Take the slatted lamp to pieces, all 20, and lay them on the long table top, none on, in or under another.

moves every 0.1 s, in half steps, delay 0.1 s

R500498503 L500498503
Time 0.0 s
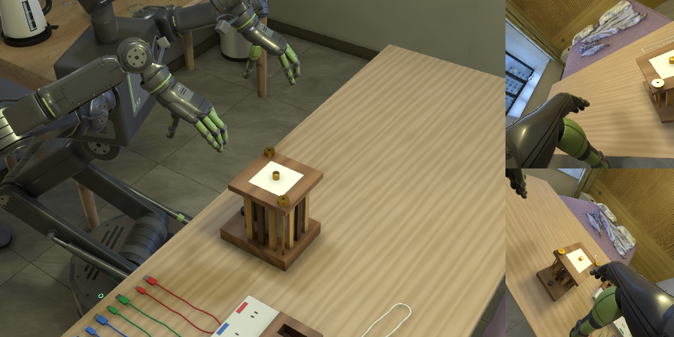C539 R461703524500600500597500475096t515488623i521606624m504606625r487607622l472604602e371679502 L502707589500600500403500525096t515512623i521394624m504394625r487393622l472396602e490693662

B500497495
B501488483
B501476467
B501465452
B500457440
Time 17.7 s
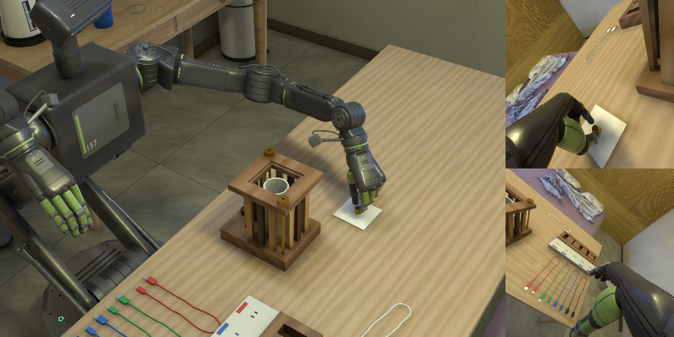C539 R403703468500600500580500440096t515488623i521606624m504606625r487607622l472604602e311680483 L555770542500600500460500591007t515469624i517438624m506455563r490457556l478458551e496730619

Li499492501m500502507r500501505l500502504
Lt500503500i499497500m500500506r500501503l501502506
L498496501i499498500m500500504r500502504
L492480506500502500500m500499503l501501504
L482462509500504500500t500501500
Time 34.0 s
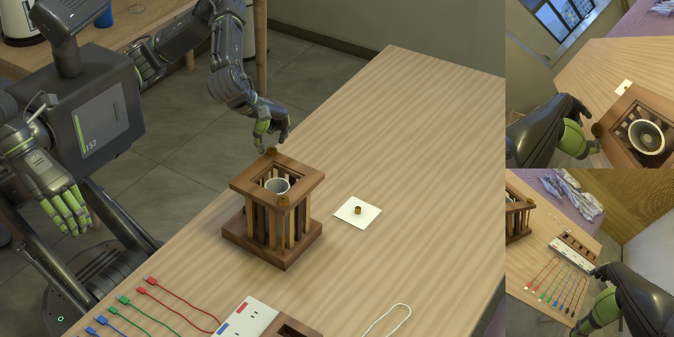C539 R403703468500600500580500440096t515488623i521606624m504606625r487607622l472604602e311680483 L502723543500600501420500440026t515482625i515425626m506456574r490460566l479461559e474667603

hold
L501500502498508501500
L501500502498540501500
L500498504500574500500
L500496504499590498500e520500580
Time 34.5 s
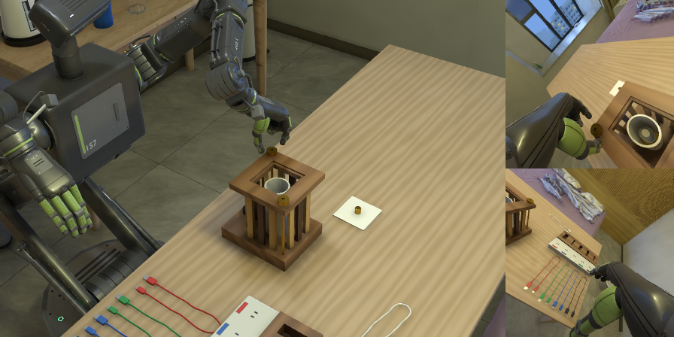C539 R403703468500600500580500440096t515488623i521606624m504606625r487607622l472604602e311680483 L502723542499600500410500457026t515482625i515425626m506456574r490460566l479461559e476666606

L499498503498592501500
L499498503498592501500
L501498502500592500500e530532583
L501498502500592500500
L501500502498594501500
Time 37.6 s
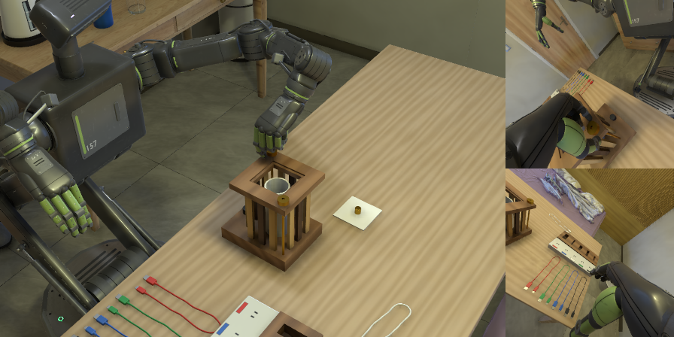C539 R403703468500600500580500440096t515488623i521606624m504606625r487607622l472604602e311680483 L501727542500600500580500560017t515476624i515431625m506457574r490460566l479461559e495698620

Lt500496500i500505500
Li501505500
Lt500497500i501505500
Li500503499
Lt501492498i501509497m500500498r500500498l500500499
Lt501486496i502515495m500500497r500500497l500500497
Lt501484495i502517495m500500497
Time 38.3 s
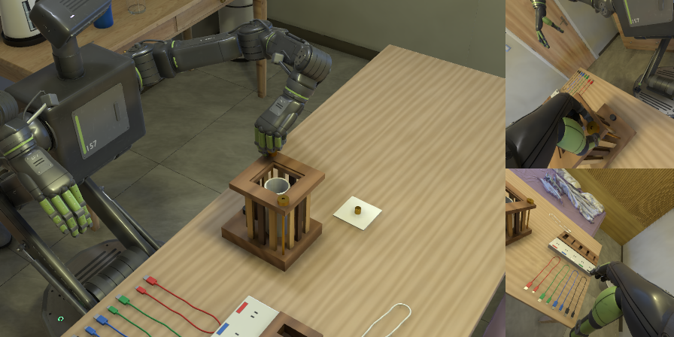C539 R403703468500600500580500440096t515488623i521606624m504606625r487607622l472604602e311680483 L501727542500600500580500560010t515471624i515436625m506457574r490460565l479461559e495698620

Lt501484495m500500497r500500497l501500497
L501498502500496500500m500500497r500500497l501499498
L501498502500484500500i503517494m500500497l501499498
L501498502500470500500m500500497r500500497l500500498
L502498504500452500500
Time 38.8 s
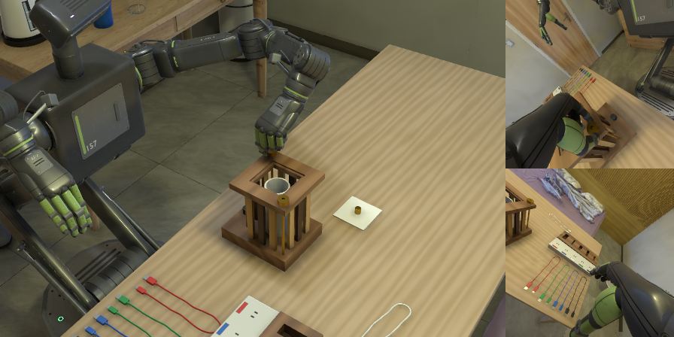C539 R403703468500600500580500440096t515488623i521606624m504606625r487607622l472604602e311680483 L501727542500600500575500566009t514471624i515437625m506456569r490460561l479460555e495698621

L502498504499438498500t504483495m500500497r500499497l500500498
L503498503499426498500e494480565
L503498503498424501500t509484496m500500497r500499498l500499498
L503498503498450501500
hold
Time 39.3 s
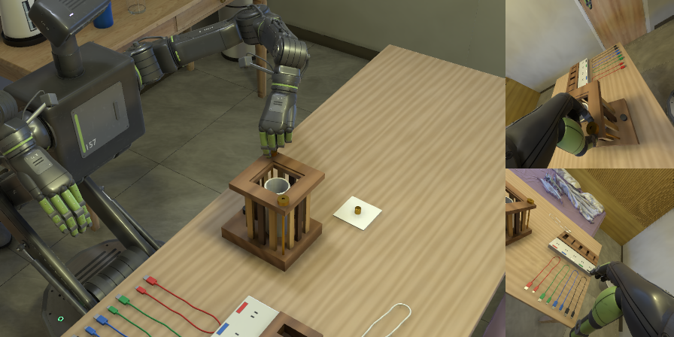C539 R402703468500600500580500440096t515488623i521606624m504606625r487607622l472604602e311680482 L501727542500600500527500596009t511471624i516437625m506456565r490459558l479460552e494695635

Lt509483495m500499498r499499499l500499499
hold
L503498503499496498500t509480493i502519493m500499499r500499499
L503498503500484500500t509473490i503525490r500499499
L502498504500470500500i504526489
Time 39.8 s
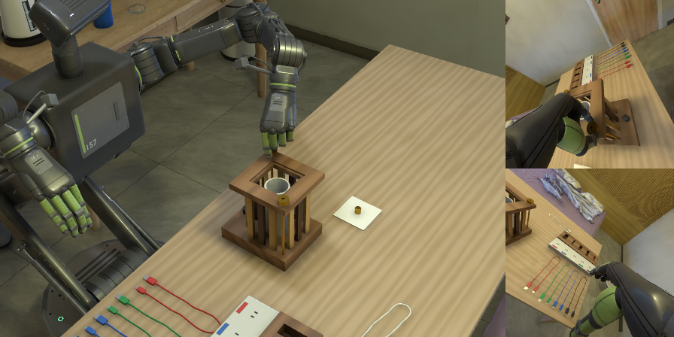C539 R403703468500600500580500440096t515488623i521606624m504606625r487607622l472604602e311680482 L501727542500600500521500598009t514470624i516437625m506455563r490458556l478459551e494694637

L502498504502452499500e487474521
L502498504502436499500r500499500
L501498502500428500500
L499498503500426500500
L499498503500424500500e481450491
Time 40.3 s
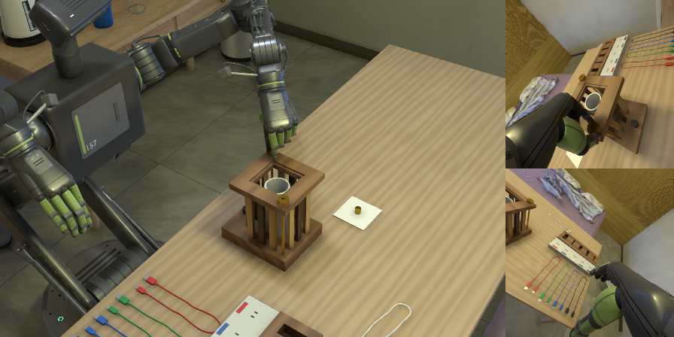C539 R403703468500600500580500440096t515488623i521606624m504606625r487607622l472604602e311680483 L502727542499600500470500595009t518470624i515437625m507455563r490457556l478459551e491688641

L499498503499426498500
L498498501499452498500
hold
hold
Lt502474490
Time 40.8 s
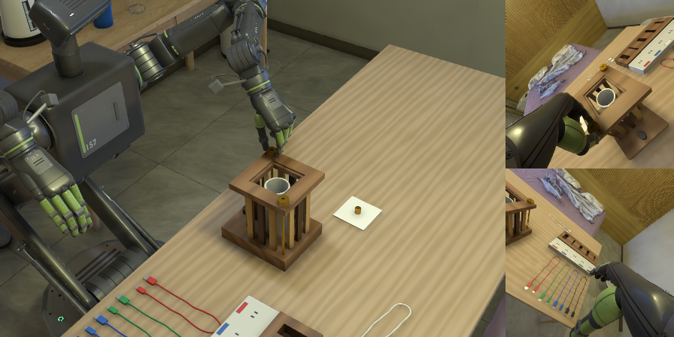C539 R403703468500600500580500440096t515488623i521606624m504606625r487607622l472604602e311680482 L502727543500600499433501574009t518470624i515437625m507455563r490457556l478459551e487680638

hold
hold
L498498501
L497498499
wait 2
L497498499500474500500
L497498499500448500500
L497498499500432500500e478460451
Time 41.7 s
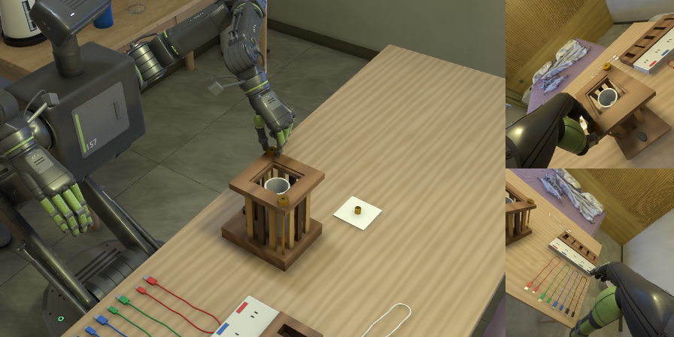C539 R403703469500600500580500440096t515488623i521606624m504606625r487607622l472604602e311680482 L502727543500600500424500565009t517470624i515437625m507455563r490457556l478459551e487678637

L498498501500426500500
L498498501500428500500
L499498498502438499500
L499498498502462499500
L498498501500486500500
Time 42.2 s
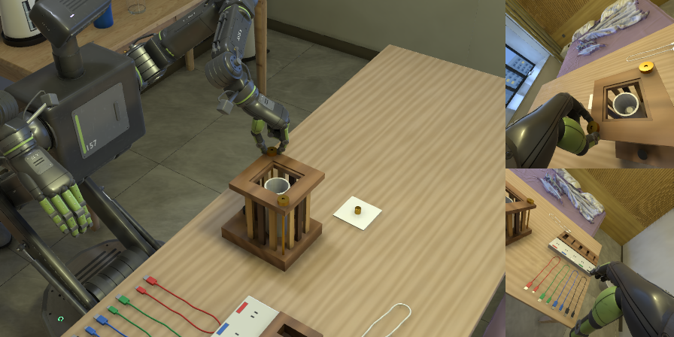C539 R403703468500600500580500440096t515488623i521606624m504606625r487607622l472604602e311680483 L502727542500600500401500511009t516470624i515437625m507455563r490457556l478459551e482670623

hold
hold
Lt502480493i503521492
Lt501493498i501507498
Lt500501500i500499500
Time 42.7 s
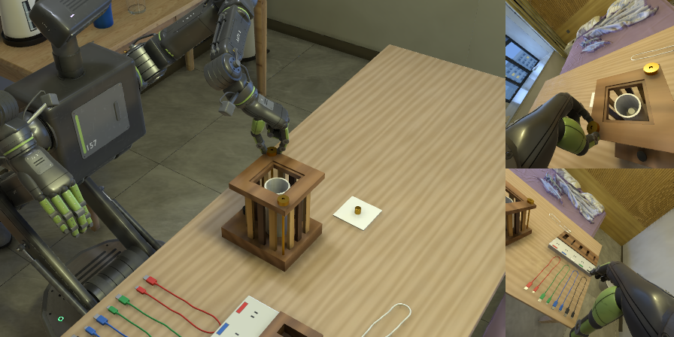C539 R403703468500600500580500440096t515488623i521606624m504606625r487607622l472604602e311680483 L502727542500600500400500509009t516470624i515437625m507455563r490457556l478459551e481670621

Lt500503500i500497500
Lt500505500i500496500
Lt500507500i501495500m500501505r500502503l500501503
Lt499505500i500496500m500501506r500503504
Lm500500506r500502507l501502506
